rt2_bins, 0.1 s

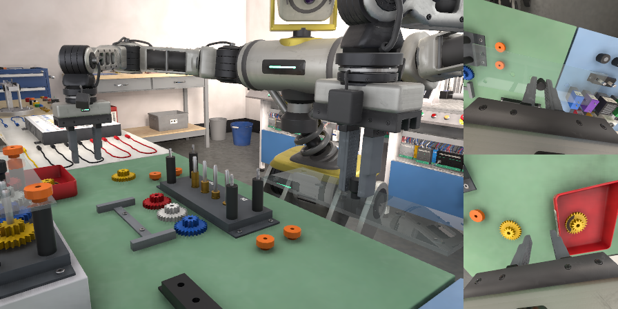R 459 -279 67, 1 -1 -100, 99 -16 1, 38. L 407 331 136, 0 -1 -100, 19 98 0, 17. Base. Camera 817 516 285, -70 -67 -26, -69 72 0

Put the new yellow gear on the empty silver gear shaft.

0 113 132 124 129 128 129 167 128 128 128 128 128 128 255 128 128 128
